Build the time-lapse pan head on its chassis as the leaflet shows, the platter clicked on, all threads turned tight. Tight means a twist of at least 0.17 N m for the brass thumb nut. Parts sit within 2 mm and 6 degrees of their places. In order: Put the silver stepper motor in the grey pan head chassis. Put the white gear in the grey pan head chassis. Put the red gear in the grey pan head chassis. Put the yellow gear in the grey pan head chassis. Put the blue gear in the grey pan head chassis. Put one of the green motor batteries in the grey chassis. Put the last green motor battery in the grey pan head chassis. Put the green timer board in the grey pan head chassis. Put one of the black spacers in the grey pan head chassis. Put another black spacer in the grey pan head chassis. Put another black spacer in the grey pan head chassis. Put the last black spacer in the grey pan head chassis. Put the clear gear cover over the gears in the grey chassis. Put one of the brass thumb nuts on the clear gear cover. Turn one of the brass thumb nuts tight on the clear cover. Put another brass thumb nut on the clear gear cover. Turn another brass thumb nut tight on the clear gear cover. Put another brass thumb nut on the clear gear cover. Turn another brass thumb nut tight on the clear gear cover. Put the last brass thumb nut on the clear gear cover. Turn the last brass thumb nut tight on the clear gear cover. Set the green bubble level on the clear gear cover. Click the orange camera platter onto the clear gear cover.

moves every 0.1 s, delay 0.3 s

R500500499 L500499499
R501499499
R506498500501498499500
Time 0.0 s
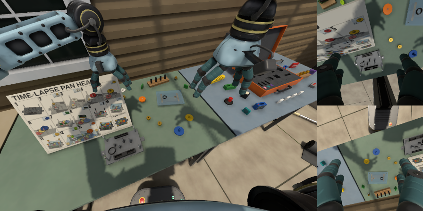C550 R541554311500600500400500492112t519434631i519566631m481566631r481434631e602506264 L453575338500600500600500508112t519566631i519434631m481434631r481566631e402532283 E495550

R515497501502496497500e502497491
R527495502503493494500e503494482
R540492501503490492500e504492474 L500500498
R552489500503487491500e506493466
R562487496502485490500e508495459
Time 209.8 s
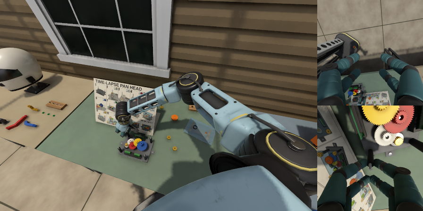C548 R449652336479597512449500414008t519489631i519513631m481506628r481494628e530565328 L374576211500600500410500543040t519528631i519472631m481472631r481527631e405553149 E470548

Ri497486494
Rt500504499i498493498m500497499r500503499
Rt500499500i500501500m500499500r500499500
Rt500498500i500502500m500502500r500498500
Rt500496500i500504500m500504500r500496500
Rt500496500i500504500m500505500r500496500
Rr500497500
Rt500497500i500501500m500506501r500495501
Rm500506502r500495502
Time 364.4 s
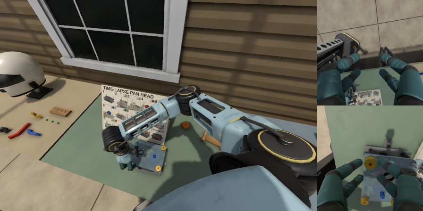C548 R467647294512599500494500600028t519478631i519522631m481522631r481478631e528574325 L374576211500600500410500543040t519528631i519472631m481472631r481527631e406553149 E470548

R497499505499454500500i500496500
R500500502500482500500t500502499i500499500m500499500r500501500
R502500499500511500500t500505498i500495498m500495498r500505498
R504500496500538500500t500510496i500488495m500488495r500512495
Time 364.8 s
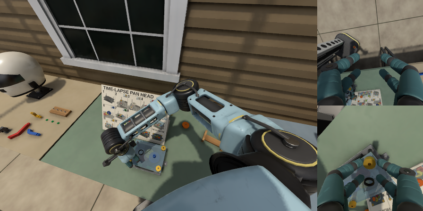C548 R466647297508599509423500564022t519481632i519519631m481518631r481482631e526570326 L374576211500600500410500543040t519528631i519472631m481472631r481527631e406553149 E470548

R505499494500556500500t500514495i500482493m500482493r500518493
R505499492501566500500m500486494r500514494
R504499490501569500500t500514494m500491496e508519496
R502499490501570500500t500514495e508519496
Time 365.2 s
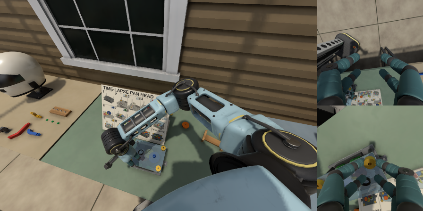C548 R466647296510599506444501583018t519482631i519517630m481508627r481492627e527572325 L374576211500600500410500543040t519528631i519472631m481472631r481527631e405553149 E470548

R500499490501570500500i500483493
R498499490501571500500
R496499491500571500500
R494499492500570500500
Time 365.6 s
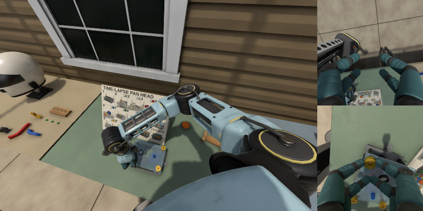C548 R467647293512599499511500599018t519483630i519517630m481506627r481494627e529577324 L374576211500600500410500543040t519528631i519472631m481472631r481527631e405553149 E470548

R493499493500570500500t500511496m500494498r500506498
R492499495501570500500
R492499496501570500500t500509497i500483494m500496499r500504499
R491499498501570500500t500508497i500485495m500497499r500503499
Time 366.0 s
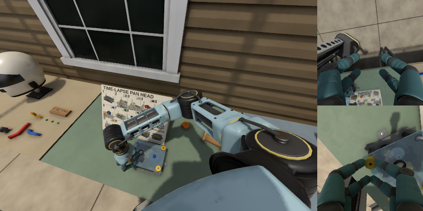C548 R465647290508599490580500559018t519484630i519518631m481506627r481494627e532582323 L374576211500600500410500543040t519528631i519472631m481472631r481527631e405553149 E470548

R491499500501570500500t500507497i500486495m500499499r500501499
R492499502501570500500t500506498i500488496m500500499r500500499
R492499503501570500500t500505498i500489496m500501500r500499500
R493499505501570501500
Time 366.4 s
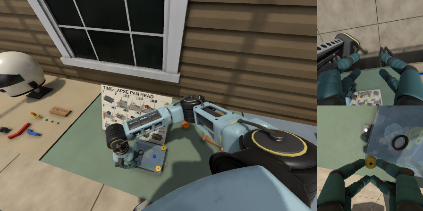C548 R462646289498599488598499482018t519484631i519519631m481506627r481494627e535587321 L374576211500600500410500543040t519528631i519472631m481472631r481527631e405553148 E470548

R495499506501570501500t499509497i500484494m500496499r500504499
R496499507501570501500t499511496i500481493m500493497r500507497
R498500508501570500500m500492497r500507497
R500499508501571500500t500511496i500483493m500494497r500505497
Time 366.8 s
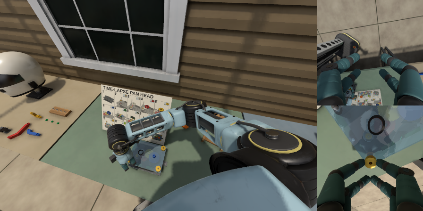C548 R459646291490599494546500411018t519483631i519518631m481507627r481493627e537592318 L374576211500600500410500543040t519528631i519472631m481472631r481527631e405553148 E470548

R501499508501569500500t500510496i500485494m500496498r500504498e500520482
R502499507501560500500t500509497i500486495m500498499r500502499
R503499505501548500500i500487495
R502499503501531500500t500511497i500486495m500497499r500503499
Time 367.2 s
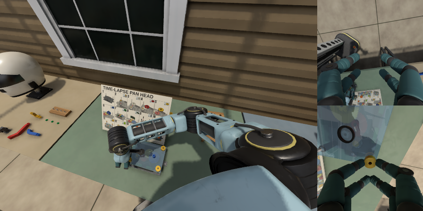C548 R459647295489599504467500406018t519483631i519517630m481506627r481494627e538598313 L374576211500600500410500543040t519528631i519472631m481472631r481527631e405553149 E470548

Rt500511496m500496498r500504498
hold
hold
R500499500500500501500i500488495m500498499r500502499
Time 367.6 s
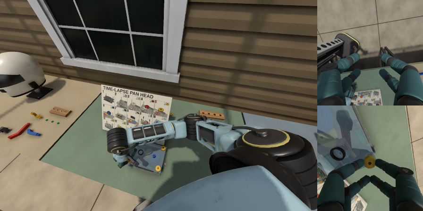C548 R460647297492599508431500428018t519482631i519516630m481506627r481493627e538602310 L374576211500600500410500543040t519528631i519472631m481472631r481527631e405553149 E470548

hold
hold
Ri500486494m500497498r500504498
R499499499500493500500t500506498i500493497m500498499r500502499
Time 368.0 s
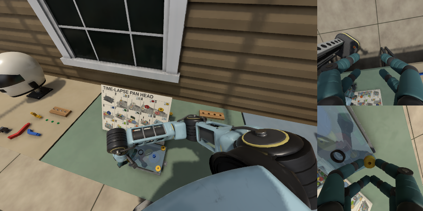C548 R460647297492599508429500430018t519482631i519517630m481506627r481493627e538602310 L374576211500600500410500543040t519528631i519472631m481472631r481527631e405553149 E470548

R498500497500481500500t500499500i500500501m500500501r500499500
R497500495500464500500t500498500i500502500m500502500r500498500
R496500493500448501500t500496500i500504500m500504500r500496500
R498500491500437501500t500497500i500505500m500505500r500496501
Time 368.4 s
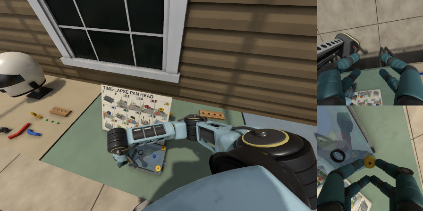C548 R459647296491599508434500425019t519482631i519517630m481507627r481493627e538602310 L374576211500600500410500543040t519528631i519472631m481472631r481527631e405553149 E470548

R500500490499432501500i500502500
R502499490499431500500i500501500m500506501r500495501
R504499490499430500500i500501500m500508502r500492502
R506499491499430500500m500508503r500491503
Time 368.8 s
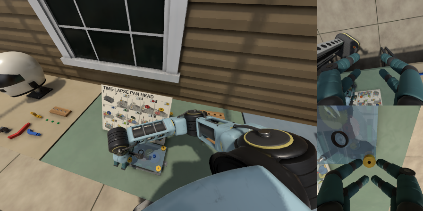C548 R458647293488599501494500400027t519477631i519521631m481511628r481489628e539597315 L374576211500600500410500543040t519528631i519472631m481472631r481527631e406553149 E470548

R508500493499430500500m500507502r500493502
R509499494499430501500m500505502r500495502
R510499495499430501500i500501500
R510499497499430501500
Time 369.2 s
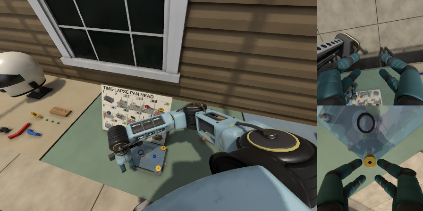C548 R460647290492599492568500427028t519477631i519522631m481519630r481481630e537591319 L374576211500600500410500543040t519528631i519472631m481472631r481527631e406553149 E470548

R511499499499430500500r500499500
R511499501500430500500m500501500r500499500
R511499502500429500500
R510499504499429500500
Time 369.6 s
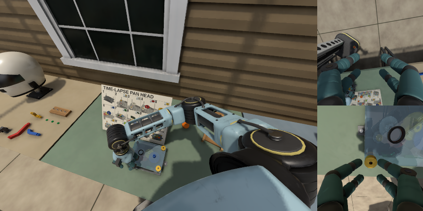C548 R463647289501599488600500510029t519477631i519522631m481522631r481478631e535586321 L374576211500600500410500543040t519528631i519472631m481472631r481527631e406553149 E470548

R509499506499430500500
R507499508499430500500
R505499509499430500500
R503500509499430500500
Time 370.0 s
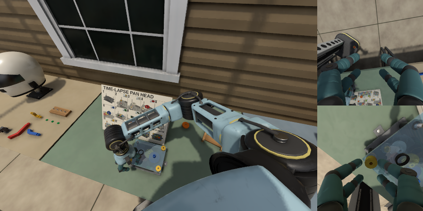C548 R466647291510599493561500579029t519477631i519523631m481523631r481478631e531580323 L374576211500600500410500543040t519528631i519472631m481472631r481527631e406553149 E470548

R502500510499430500500
R500499510500430501500
R498499509500430501500
R497499508500435500500t500505500i500496500m500495500r500505500
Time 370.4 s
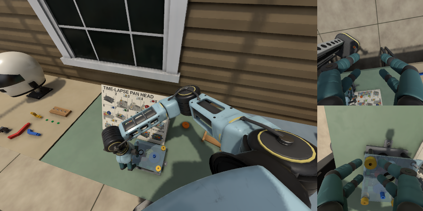C548 R467647293513599501494500600029t519477631i519523631m481523631r481478631e528575324 L374576211500600500410500543040t519528631i519472631m481472631r481527631e406553149 E470548

R496500506500445500500
Rt500505500i500496500m500495500r500505500
R501499500500497500500t500499500i500496500m500495500r500505500
R504499497500526500500i500496501
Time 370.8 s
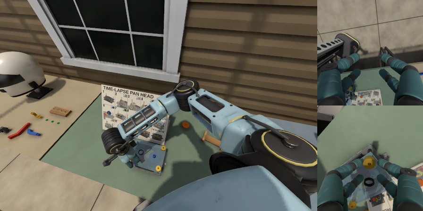C548 R466647297508599509427500568024t519480631i519520631m481520631r481481631e526570325 L374576211500600500410500543040t519528631i519472631m481472631r481527631e406553149 E470548

R506500495500549500500t499502499i500500501m500499500r500501500
R506500492500563500500t499509497i500491496m500491496r500509496
R505500490500569500500t500516495i500482492m500482492r500518492
R503499490500571500500t500519493i500475487m500477488r500523488
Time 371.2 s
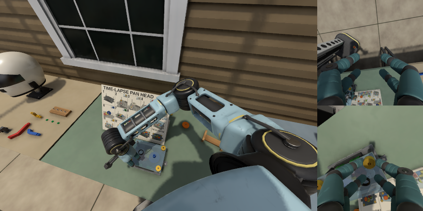C548 R466647296509599508438500578022t519479631i519517632m481515631r481485631e527571325 L374576211500600500410500543040t519528631i519472631m481472631r481527631e406553149 E470548

R502499490500572499500t500516493m500483491r500517491
R500499490501572499500t500516493i500474487r500515492
R498499490501572500500t500516494m500486493
R496499490501571500500i500474488
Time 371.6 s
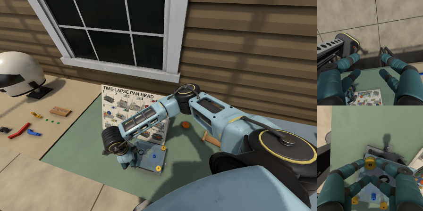C548 R467647293512599498514500599017t519484630i519517631m481506627r481495627e529576324 L374576211500600500410500543040t519528631i519472631m481472631r481527631e406553149 E470548

R495499491500571500500
R493499492500571500500
R492499494500571500500
R491499496501571500500e510519492
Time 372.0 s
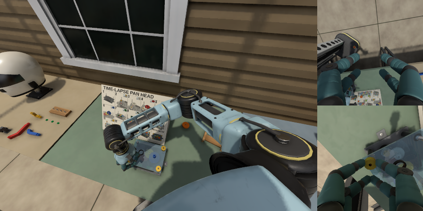C548 R465647290507599490583500557017t519484630i519517631m481506627r481495627e532581323 L374576211500600500410500543040t519528631i519472631m481472631r481527631e406553148 E470548

R491499497501572500500e509519491
R491499499500566500500
R492499499500556501500
R494499499500540501500
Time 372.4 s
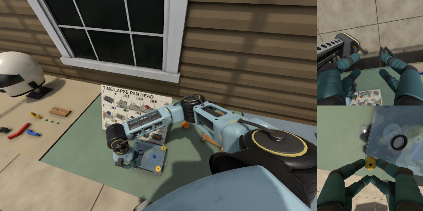C548 R462647289497599489595499467017t519484630i519518631m481506627r481495627e535587320 L374576211500600500410500543040t519528631i519472631m481472631r481527631e406553148 E470548

R496499498500523501500
hold
hold
hold
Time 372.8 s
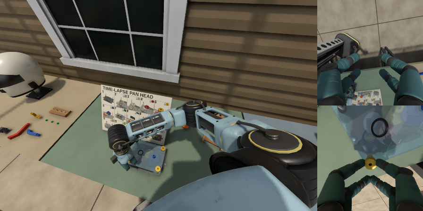C548 R460647290492599491572499431017t518484630i519518631m481506627r481495627e536590319 L374576211500600500410500543040t519528631i519472631m481472631r481527631e405553148 E470548

hold
R499499496500492501500t500511496i499480491m500489495r500511495
R500500495500483501500t500504499i500493498m500496499r500504499
R501500494500472501500t500499500i500501500m500501500r500499500
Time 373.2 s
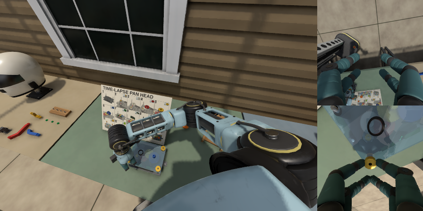C548 R460647290492599491571499429018t518484631i519518631m481506627r481495627e537591319 L374576211500600500410500543040t519528631i519472631m481472631r481527631e405553148 E470548

R503500494500465501500t500497500i500503500m500503500r500497500
R503500495500465501500t500495500i500505500m500505500r500495500
R504499497500471500500t500501500i500498499m500506503r500494503
R504499499500481500500t500508497i500486495m500495499r500505499
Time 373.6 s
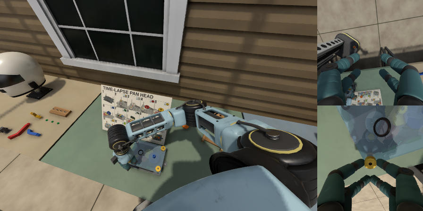C548 R461647289494599489589500454024t519481631i519521632m481508628r481492628e536589320 L374576211500600500410500543040t519528631i519472631m481472631r481527631e406553148 E470548

Rt500516494i500474490m500483493r500516493
Rt500519492i500469486m500475487r500525487
Rt500516493i500471486m500480489r500520489
Rt500516493
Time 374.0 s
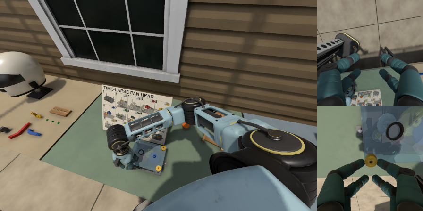C548 R462647289497599488596500473018t519484630i519519631m481506628r481494628e535587321 L374576211500600500410500543040t519528631i519472631m481472631r481527631e406553149 E470548

R501499501500502500500
R499499502500513500500
R497499502500526500500
R495499504500544500500
R494499506501558500500
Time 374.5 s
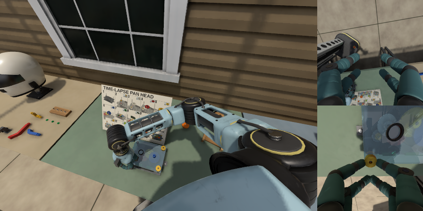C548 R461647289497599488596500470017t519485629i519518631m481505628r481495628e535588321 L374576211500600500410500543040t519528631i519472631m481472631r481527631e406553149 E470548

R495499508501566500500
R497499510501570500500
R500500512501571500500i500475488
R503500512501572500500
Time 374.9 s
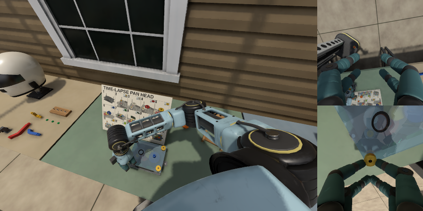C548 R459647291490599493556499417014t518485629i519515630m481505628r481495628e538591319 L374577211500600500410500543040t519528631i519472631m481472631r481527631e406553149 E470548

R506500512501572499500
R510499510501571499500
R513499508501562499500t502512495i500481490m500483491r500517491
R515499504500550499500t502509497i500487494m500486493r500514493
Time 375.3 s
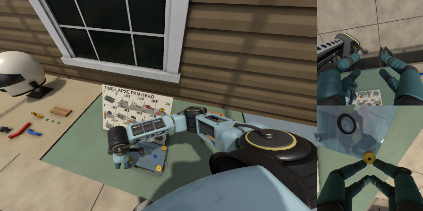C548 R458647294487599501488499401008t517487629i519511629m481505628r481495628e540597314 L375577211500600500410500543040t519528631i519472631m481472631r481527631e407553149 E470548

R515499499500532499500t502504499i500493497m500491496r500509496
Rt502501500i500496499m500494498r500506498
Rt502500500i500496499m500497499r500503499
Rt503500500i500497499m500499500r500501500
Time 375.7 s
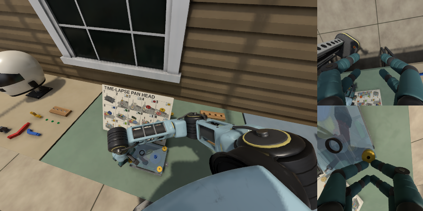C549 R459647297490599508433499426006t516489629i519511629m481506628r481495628e540601309 L375576211500600500410500543040t519528631i519472631m481472631r481527631e408553147 E470548

Rt503500500i500498499m500500501r500500501
Rt503500500i500499500m500501501r500499501
R506501493499493499500t501500500i500499500
R502501493500482499500t499503499m500499499r500501499
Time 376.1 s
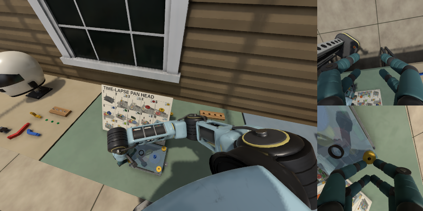C549 R460647297491599509429500429014t517484631i519515630m481507630r481493630e540601309 L375576210500600500410500543040t519528631i519472631m481472631r481527631e407553147 E470548

R499501493500465499500t499502499i500498499m500501499r500499499
R498501492500449500500t499500499i500500499m500504499r500496499
R498501491499437500500t500495499i500505499m500511500r500488500
R499500490499432501500t501495499i500507499m500512501r500487501
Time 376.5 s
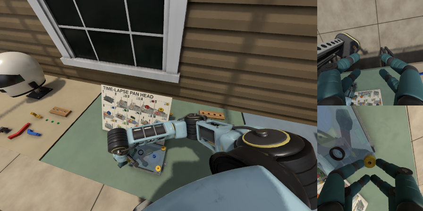C548 R459647296490599507443500418020t517482631i519517632m481508630r481493630e538600311 L374576211500600500410500543040t519528631i519472631m481472631r481527631e405553149 E470548

R501499489499430500500t501495500i500507500m500510502
R504499490499430501500t502499500i500502500m500506501r500494501
R506499491499430500500m500504501
R508499493499430500500t501502500r500498501
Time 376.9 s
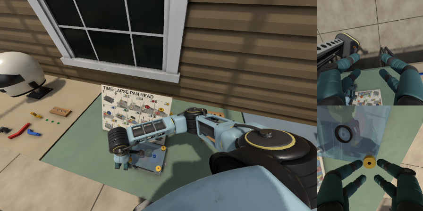C548 R458648292488599499515500401031t517476630i519523631m481518630r481481630e538595316 L374576211500600500410500543040t519528631i519472631m481472631r481527631e406553149 E470548

R508499494499435500500t500509500i500496500m500496500r500503500
R507499495499444501500t500504500i500496500r500504500
R505499497499467501500t500504500i500496500r500504500
R502500500500496500500t500504500i500496500m500496500r500504500
